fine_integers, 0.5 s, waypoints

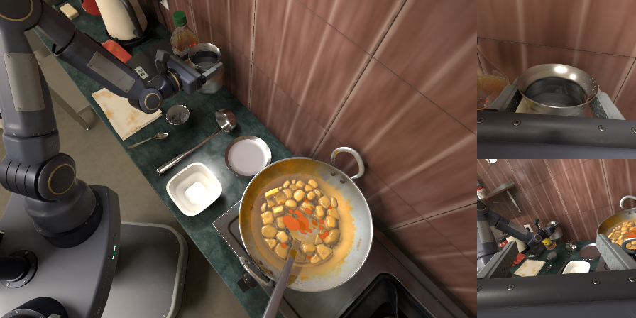R 348 -60 427, 21 97 -7, 92 -22 -33, 110. L 376 605 206, 60 78 -15, 79 -61 -1, 84. Camera 520 28 841, -4 39 -92, 100 8 0
34782,-6047,42676,-15374,-8611,-10883,11000,37610,60488,20609,-18184,-8872,-15598,8435

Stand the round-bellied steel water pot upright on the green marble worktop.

34800,-6038,42668,-15358,-8615,-10895,11000,37553,61455,12452,-18164,-8886,-15601,7591
